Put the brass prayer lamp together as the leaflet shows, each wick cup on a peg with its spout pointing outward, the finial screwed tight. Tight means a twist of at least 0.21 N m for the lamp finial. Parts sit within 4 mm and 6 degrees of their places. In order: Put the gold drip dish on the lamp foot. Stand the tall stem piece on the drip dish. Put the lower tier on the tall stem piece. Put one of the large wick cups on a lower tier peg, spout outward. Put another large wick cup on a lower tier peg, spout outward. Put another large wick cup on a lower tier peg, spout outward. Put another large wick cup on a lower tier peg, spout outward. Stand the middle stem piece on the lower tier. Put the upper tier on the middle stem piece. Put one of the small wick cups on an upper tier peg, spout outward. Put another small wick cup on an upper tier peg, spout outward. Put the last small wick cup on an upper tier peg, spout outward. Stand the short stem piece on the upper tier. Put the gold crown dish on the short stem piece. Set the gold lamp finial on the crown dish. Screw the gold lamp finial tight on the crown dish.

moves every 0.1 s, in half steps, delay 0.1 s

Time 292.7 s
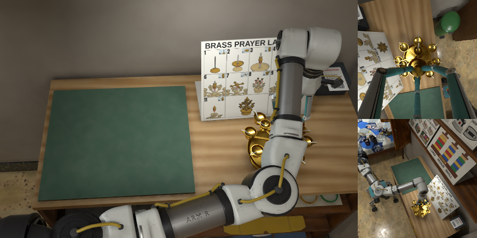C557 R584732406499600500439500421024t500481698i517510699m484509698e547683323

R496500495500508500500
R497500497500546500500
R497500497500590500500
R497500497500628500500t500512496i483491494m515492495
R497500497499644498500t500514496i481490493m517490494
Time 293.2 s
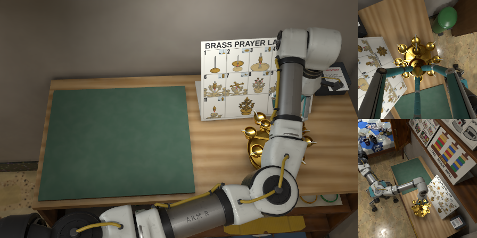C557 R584732406499600500426500433024t500481698i517509699m485509698e547683323

R496498495499652498500t500515495i478489492m519489493
R496498495499652498500m520489492
R496498495500654500500e499498506
R496498495500654500500i479489492
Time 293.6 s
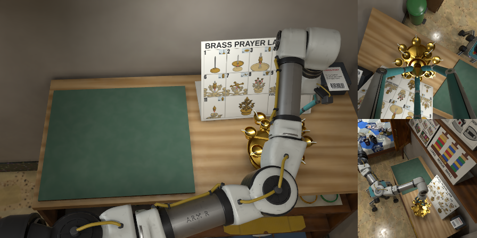C557 R584732406500600500400500506024t500481698i516509699m485509698e547684323

R496498495500654500500
R496498495500654500500
R495498497500652500500
R495498497500652500500
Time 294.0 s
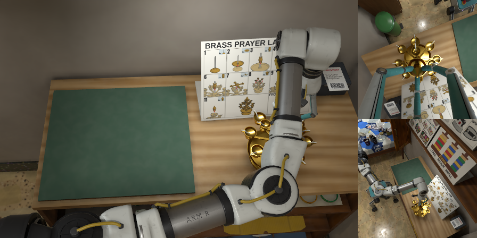C557 R584732406500600500438500578024t500482698i516510699m484509698e547683323

R495498497500652500500
R495498497500654500500
R495498497500654500500
R495498497500654500500e499498508
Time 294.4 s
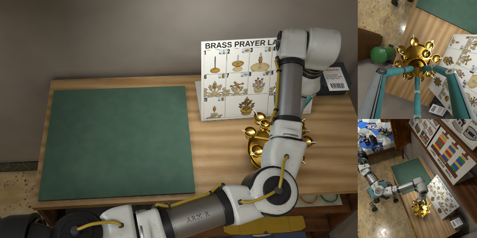C557 R584732405500600500516500599024t500482698i516510699m484509698e547684323

R496498498500652500500
R496498498500652500500
R496498498500652500500
R496498498500654500500
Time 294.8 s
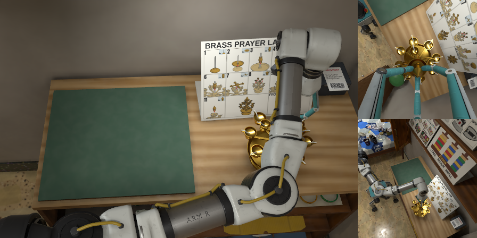C557 R584732405500600500584500555024t500482698i516510699m485509698e547684323

R496498498500654500500
R496498498500654500500
R496498498500654500500
R496498498499654498500
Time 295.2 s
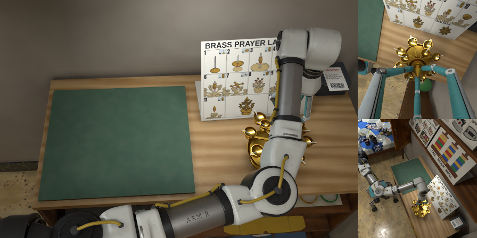C557 R584733405499600500597501475024t500482698i516510699m485509698e547684324

R496498498499654498500e498498507
R497498497500646500500
R497496497502606499500
R497498497502562499500t500511497i482490493m517491494
